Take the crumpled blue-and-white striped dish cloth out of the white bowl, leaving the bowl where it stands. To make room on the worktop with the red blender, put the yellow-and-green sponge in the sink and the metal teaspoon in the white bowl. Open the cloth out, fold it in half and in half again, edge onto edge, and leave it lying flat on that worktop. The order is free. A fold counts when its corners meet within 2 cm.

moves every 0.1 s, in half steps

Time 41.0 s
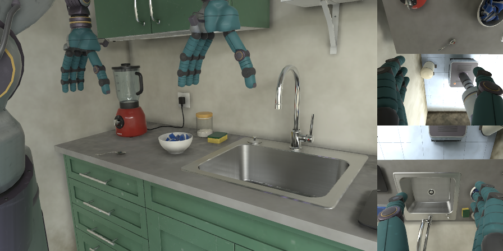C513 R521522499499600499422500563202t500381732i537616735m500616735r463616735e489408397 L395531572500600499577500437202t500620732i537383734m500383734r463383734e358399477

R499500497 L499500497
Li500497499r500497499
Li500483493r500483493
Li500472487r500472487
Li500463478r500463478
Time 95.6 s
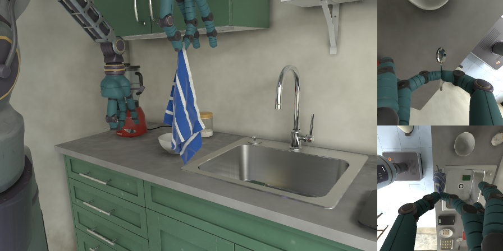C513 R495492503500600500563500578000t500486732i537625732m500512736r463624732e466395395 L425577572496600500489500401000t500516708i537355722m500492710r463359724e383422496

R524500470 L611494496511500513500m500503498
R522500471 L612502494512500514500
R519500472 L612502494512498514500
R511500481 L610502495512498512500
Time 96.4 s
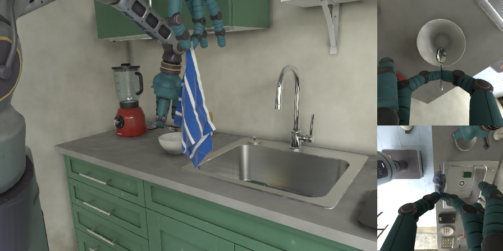C513 R500492496500600500563500577000t500486732i537625732m500512736r463624732e468393390 L470576573477596513491512401000t500516707i537355722m500492710r463359723e424443487

L556504496509502505500
L526502499
hold
hold
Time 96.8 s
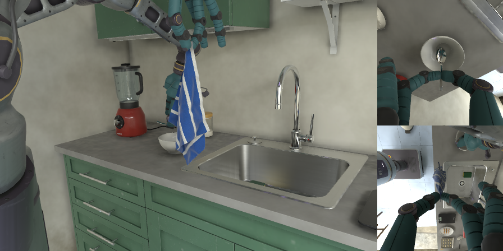C513 R500492496500600500563500577000t500486732i537625732m500512736r463624732e468393390 L478576573474595517490515402000t500516707i537355722m500492710r463359723e430449484

hold
R499502497
L499500497
L497500498
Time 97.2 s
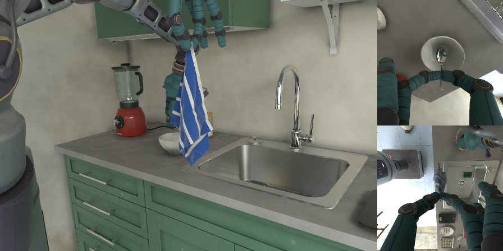C513 R501492496500600500563500577000t500486732i537625732m500512736r463624732e468393390 L478576573474595517490515402000t500516707i537355722m500492710r463359723e429448484

R497502498
hold
R498502499
hold
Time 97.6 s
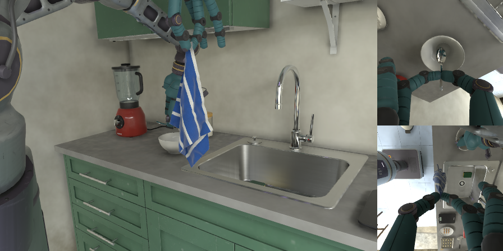C513 R500492497500600500563500578000t500486732i537625732m500512736r463624732e468393390 L478576573475595517490515402000t500516707i537355722m500492710r463359723e429448484

hold
hold
hold
hold
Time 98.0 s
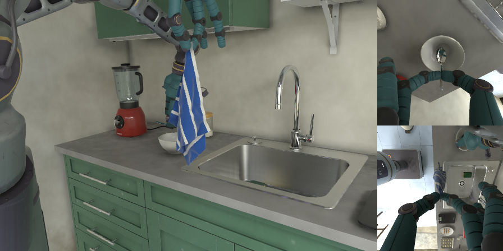C513 R500492497500600500563500578000t500486732i537625732m500512736r463624732e468393390 L478576573475595517490515402000t500516707i537355722m500492710r463359723e429448484

L498500499
hold
hold
hold
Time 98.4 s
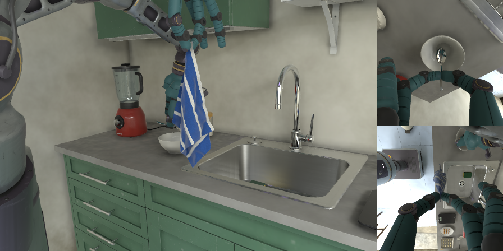C513 R500492497500600500563500577000t500486732i537625732m500512736r463624732e468393390 L478576573475595517490515402000t500516707i537355722m500492710r463359723e429448484

hold
hold
hold
hold
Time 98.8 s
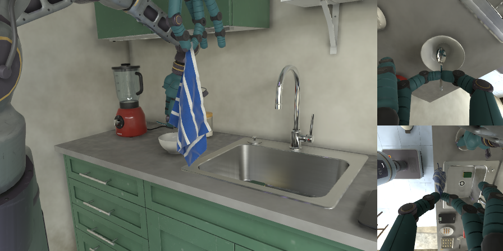C513 R500492497500600500563500577000t500486732i537625732m500512736r463624732e468393390 L478576573475595517490515402000t500516707i537355722m500492710r463359723e429448484

hold
hold
hold
hold
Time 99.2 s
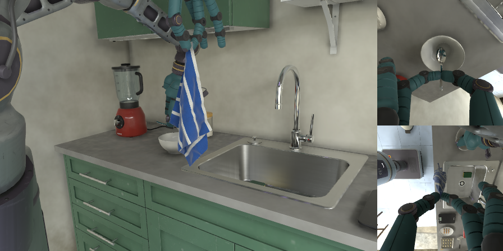C513 R500492497500600500563500577000t500486732i537625732m500512736r463624732e468393390 L478576573475595517490515402000t500516707i537355722m500492710r463359723e429448484

hold
hold
hold
L498516499
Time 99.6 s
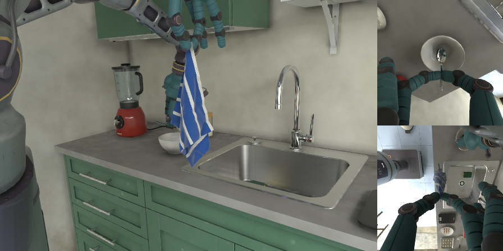C513 R500492497500600500563500577000t500486732i537625732m500512736r463624732e468393390 L478576573475595517490515402000t500516707i537355722m500492710r463359723e429448484

L499534502
L498544503
L500544504
L499540502
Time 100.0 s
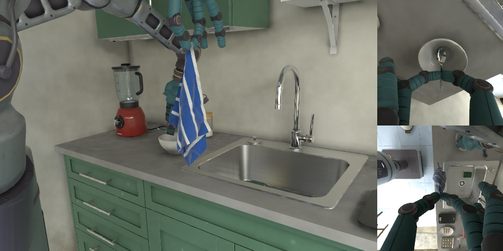C513 R500492497500600500563500577000t500486732i537625732m500512736r463624732e468393390 L478584574474595517490515402000t500516707i537355722m500492710r463359723e431453486

L499534502
L500520500
hold
hold
